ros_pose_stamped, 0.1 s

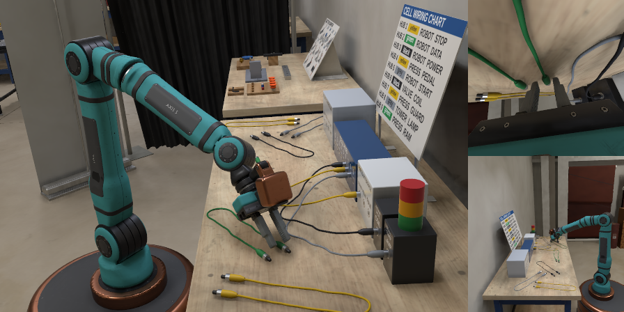R 612 -404 24, 45 -55 -70, 77 64 -1, 28. Base. Camera 674 -1350 608, -14 92 -37, 99 12 -8
pose: {position: {x: 0.6124, y: -0.4039, z: 0.0235}, orientation: {x: 0.390, y: 0.837, z: -0.166, w: 0.346}}
gripper: {position: 0.0281}
base: {forward: 0.0000, left: 0.0000, turn_left: 0.000}

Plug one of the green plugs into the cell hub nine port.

pose: {position: {x: 0.6127, y: -0.4043, z: 0.0173}, orientation: {x: 0.390, y: 0.837, z: -0.166, w: 0.347}}
gripper: {position: 0.0287}
